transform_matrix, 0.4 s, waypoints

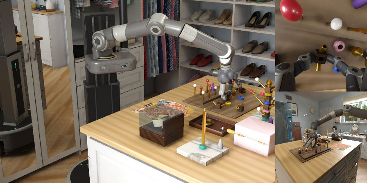R 472 623 44, -11 17 -98, -56 81 20, 25, tips 0 -27 176, 30 115 165, 0 21 177, -30 115 165. Base. Camera 2292 -471 823, -90 27 -34, 30 95 -2
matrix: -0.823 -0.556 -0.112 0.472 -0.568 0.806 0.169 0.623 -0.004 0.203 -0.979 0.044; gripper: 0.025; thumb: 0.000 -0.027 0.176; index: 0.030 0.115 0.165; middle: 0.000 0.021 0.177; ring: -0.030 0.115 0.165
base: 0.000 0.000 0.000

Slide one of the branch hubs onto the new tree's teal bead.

matrix: -0.823 -0.556 -0.113 0.471 -0.568 0.806 0.169 0.622 -0.003 0.203 -0.979 0.070; gripper: 0.010; thumb: 0.000 -0.019 0.174; index: 0.030 0.102 0.174; middle: 0.000 0.012 0.174; ring: -0.030 0.104 0.172
